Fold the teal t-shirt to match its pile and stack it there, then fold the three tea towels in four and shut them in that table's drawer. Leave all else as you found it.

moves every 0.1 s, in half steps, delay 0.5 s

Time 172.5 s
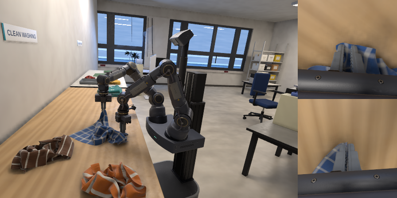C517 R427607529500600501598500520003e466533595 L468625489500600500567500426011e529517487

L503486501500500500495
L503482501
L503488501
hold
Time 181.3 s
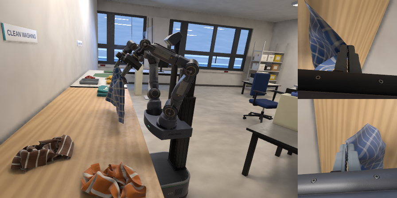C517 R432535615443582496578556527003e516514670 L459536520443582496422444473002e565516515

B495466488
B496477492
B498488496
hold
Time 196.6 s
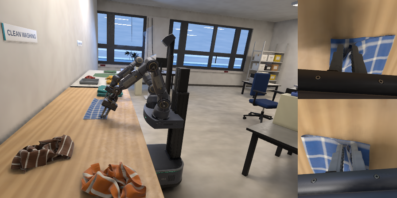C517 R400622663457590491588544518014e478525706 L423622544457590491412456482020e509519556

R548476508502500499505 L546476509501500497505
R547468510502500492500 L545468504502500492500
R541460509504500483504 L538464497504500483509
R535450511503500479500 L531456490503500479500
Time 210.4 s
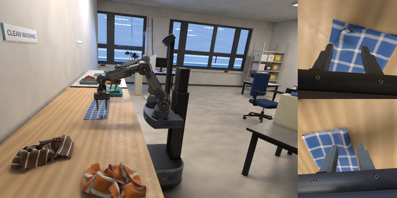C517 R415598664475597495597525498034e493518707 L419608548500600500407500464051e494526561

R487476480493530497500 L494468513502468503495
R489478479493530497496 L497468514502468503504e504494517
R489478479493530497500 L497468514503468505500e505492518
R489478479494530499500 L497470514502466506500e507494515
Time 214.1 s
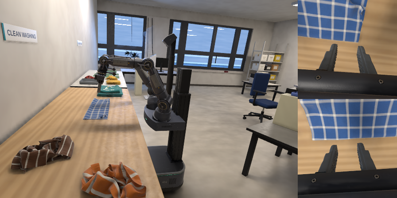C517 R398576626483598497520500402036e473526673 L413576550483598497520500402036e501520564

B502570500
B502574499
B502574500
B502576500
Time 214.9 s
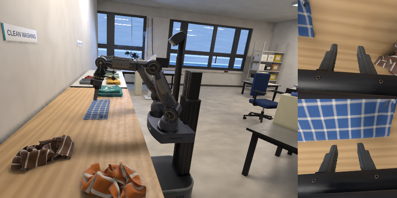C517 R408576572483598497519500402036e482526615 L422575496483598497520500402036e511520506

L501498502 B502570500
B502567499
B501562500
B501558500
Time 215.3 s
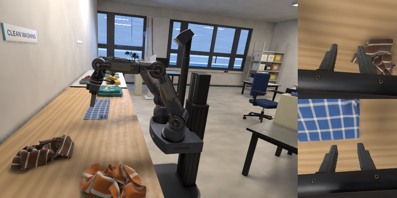C517 R412576545483598497519500402036e486526592 L427575468483598497520500402036e515520482

B501552500
B502547499
B502541500
B501534500
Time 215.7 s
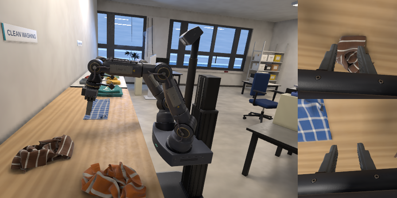C517 R417576516483598497519500402036e491526563 L431575440483598497520500402036e519520454

B500528500
B500521500
B501514500
hold
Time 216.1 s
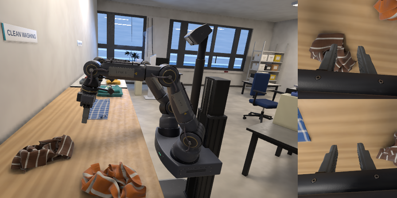C517 R421576494483598497519500402036e495526541 L435575418483598497519500402036e523520432

hold
hold
hold
hold
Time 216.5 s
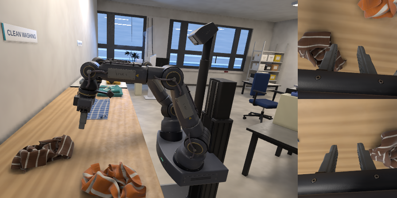C517 R423576482483598497519500402036e497526529 L437575406483598497519500402036e525520420

hold
hold
R499500498499500503500 L500498500501506502500
R495500496 L497500499501514502500
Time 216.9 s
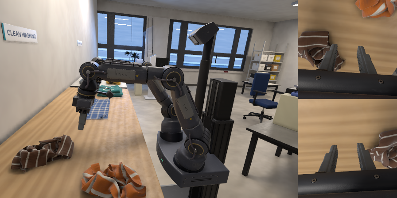C517 R423576481483598497519500402036e497526527 L437575405483598497519500402036e525520418

R488502493499500506500 L493502500499524503500
R484506489500502507500 L489504502500530504500
R482506487498502508500 L488504503500532504500
R482506487498500508500 L488506503502532503503
R480508487498500508500 L487510506500532504500
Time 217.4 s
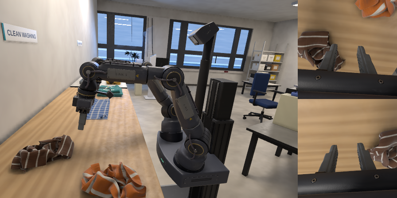C517 R423576481482598497519500402036e497526527 L437575405482598497518501402036e525520418

R479512485498500508500 L487512506500532504500
R476514485498502508500 L487512506500532504500
R476514485498502508500 L485514507502530503496
R475516483500502507500 L482516509502530503500
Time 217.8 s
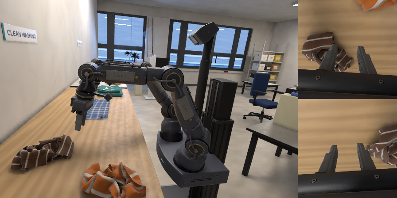C517 R419577478477597496518500402036e496526526 L434576405480598502496501400036e524521415

R473518484498500508503 L480518510500532504495
R474520481498500508500 L480518510500532504505
R474518481498500508500 L481520512500532504500
R472518478498502508500 L480520513500532504500
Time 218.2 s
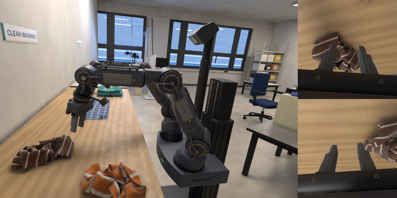C517 R414579476472596495518500402036e494528524 L431579406478597507476501403039e522522413

R470522479498502508503 L478520514502532506500
R470522479498500508496 L479520511502530503500
R467524478498500508495 L477520512502532503500
R467524478498502508500 L478522514502532506500
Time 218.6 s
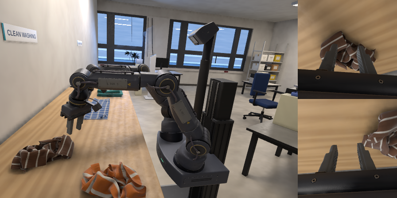C517 R409583472467594494517500401036e491530521 L427583407478597512455501411034e518525411

R466524477499502510500 L478524514502532506500
R466524477499500510500 L475524513503530508500
R465528475499500510500 L474528514503530508500
R461534473498502511500 L472530516504530510500
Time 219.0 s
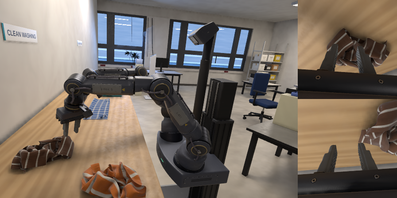C517 R402588467462592494517500401038e488534517 L422587410479596518436500423034e513530409

R459536469498502511500 L472534520504530510500
R455540467498500511500 L470538524504530510500
R455542467498500511503 L470540527502530511500
R453546468499500513500 L466542529502530511500
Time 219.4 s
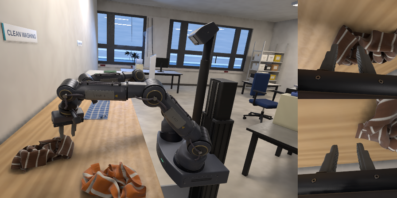C517 R395593462457590493516500401034e484538512 L417592413480595524420498440034e507535407

R455542470500502512500 L467540526504528510500
R465534475498502508500 L475534521504522507500
R477524482499500506503 L484522512502516506500
R491508494498500504495 L495508508
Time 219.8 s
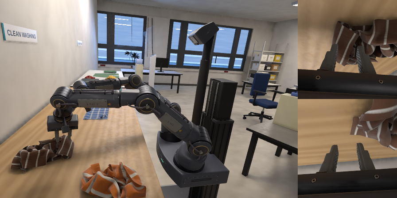C517 R385602455450586492515500401034e478549504 L410601417480593532408494462034e499545406

R499502498499500503500
hold
R503498501500500500505 L503498501
hold
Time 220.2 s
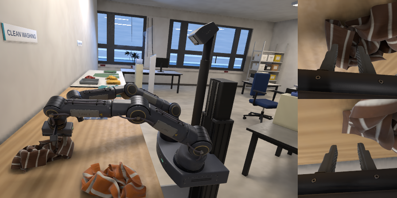C517 R377610449445583492514500401037e475558497 L404608421481591537403489477034e493554407

hold
hold
R500508500 L500506504
R499518498 L500514507502500499503
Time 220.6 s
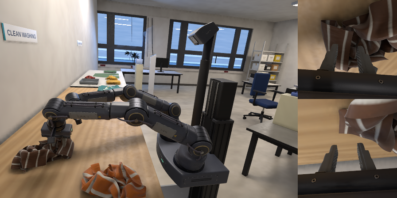C517 R375612448443582492514500401032e474560496 L403609422481591537403488481034e492556407

R496530498 L499524510501500497500
R495536496 L499530513501500497500
R495542496 L498532515501500497495
R493536497 L497530514501500497500
R496528498 L498524511501500497500
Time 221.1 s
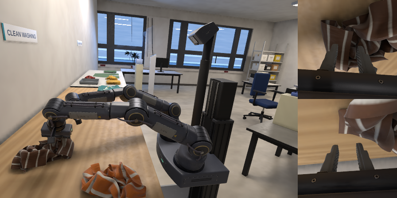C517 R375613448443582492514500401032e474562495 L402610422481591537403488481034e492557408

R499520498 L498518508501500497505
R500508500 L500506504500500500500
L504502502
hold
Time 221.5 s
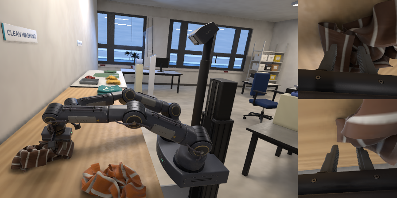C517 R373620447443582492514500401032e473565494 L402616425483591538402490481037e490560408

hold
hold
hold
hold
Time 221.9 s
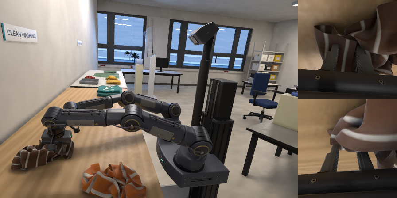C517 R372624447443582492514500401032e472569493 L401620426484591538402491481032e488564410

R504506500502500499495 L504498502500500500494
R505506497502500499490 L507500503500500500490
L507500503
R506506494500500500490 L508498502500500500486
L508498502
R505506497502500499490 L508498502500500500495
R505506497502500499490 L508500502
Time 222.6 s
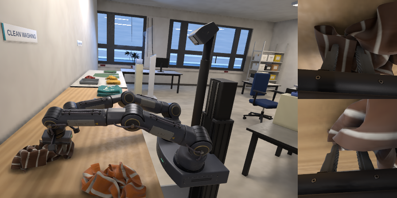C517 R372624446443582492514500401032e472569493 L401620426484591538402491481032e489562409

R505504497502500499497 L508498502500500500496
R506504494 L508498502
R506504494502498499497 L508498502500500500497
R506504494 L508498502
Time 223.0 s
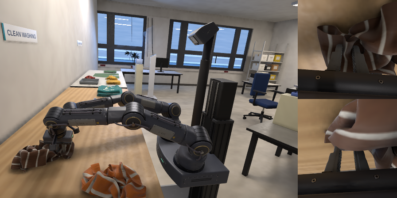C517 R372624445443581491514499401021e472569492 L402620427484591538402491481018e490561409

R505504497500500500507 L507500503500500500503
hold
hold
hold
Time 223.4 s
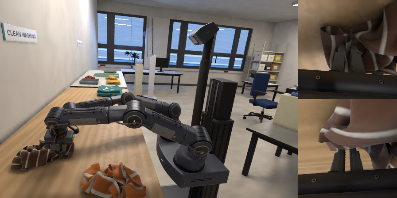C517 R373624444443582492514500401002e472571491 L403620427484591538402491481005e491558408

R504504500501500497495 L503498501500500500495
hold
hold
hold
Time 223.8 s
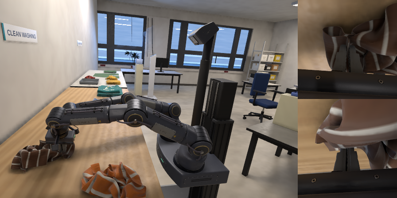C517 R373624443442581492514500401004e473571490 L404620427484591538402491481005e492557408

hold
R504504502500500500500
hold
hold
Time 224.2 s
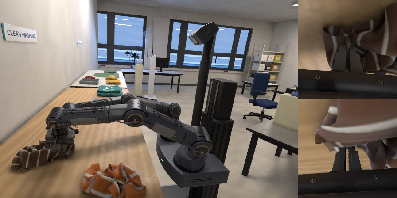C517 R373624443443582492514500401004e473572490 L404620427485591539402492481004e492557408

hold
hold
hold
hold
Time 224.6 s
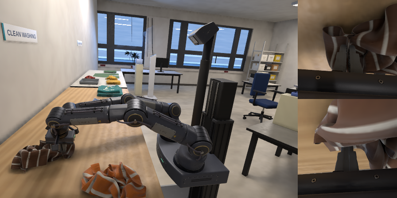C517 R373624443443582492514500401000e473572490 L404620427484591539402492481004e492557408

R503484512500500500514 L505480492
R502464525499500498517 L508458483498500501500
R500440538501498497500 L514432477498500504500
R506434546502494492527 L520420475496500505500
R519434552502490489500 L523414473494500506500
R534442554503488486527 L529414475493500507500
R554448558504488483500 L533414477492498510500e546438501
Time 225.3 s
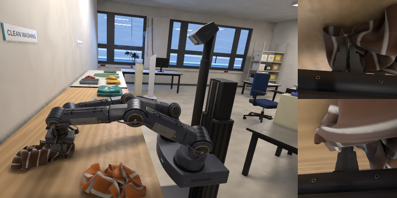C517 R373623444443582492514500401000e473571490 L404619427485591539402492481004e492557408

R566452560504488483504e518428576 L535418477490498511500
R562466548501490487500 L531436485493500507500
R548480534502492492500 L523456492496500505500
R526494514501496494500 L512480497
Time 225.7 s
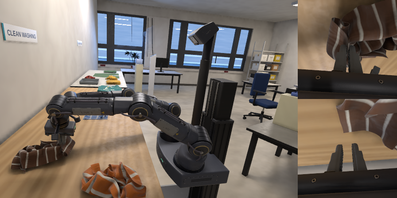C517 R373611452447584491518500402023e473563497 L407604421482591536403488481004e497549406

L504492500498500501500
hold
hold
hold
